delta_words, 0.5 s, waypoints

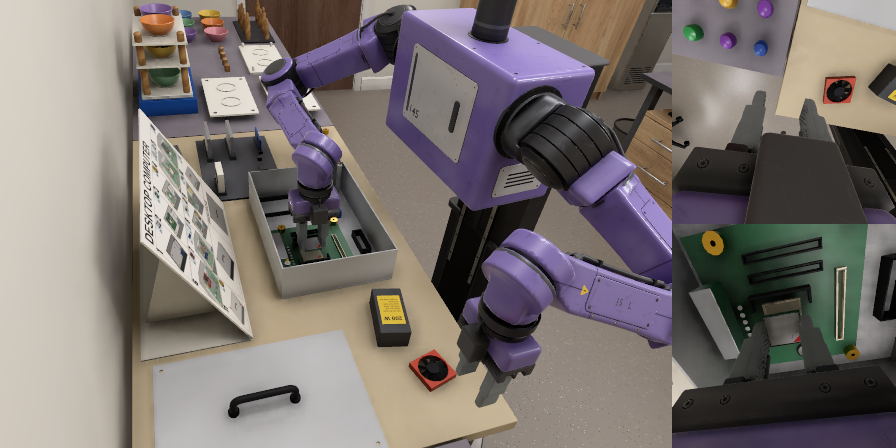R 4 688 800, 0 100 0, 95 0 31, 34. L 238 570 391, 0 100 0, -33 0 94, 40. Base. Camera 740, 5 62 78, 100 -8 0

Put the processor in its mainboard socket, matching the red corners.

R down 19 close 2 L right 0 tipaway 0
